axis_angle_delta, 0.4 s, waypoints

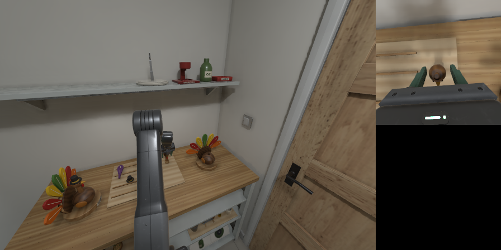R 713 -176 940, 37 1 -93, 2 -100 0, 60. Base. Camera -82 -35 1569, 84 -34 -42, -37 -93 0

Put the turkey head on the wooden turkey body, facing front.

position: 0.0 0.0 0.1; rotation: -0.38 -0.92 0.05 0.2; gripper: 3.3
base: 0.0 0.0 0.0
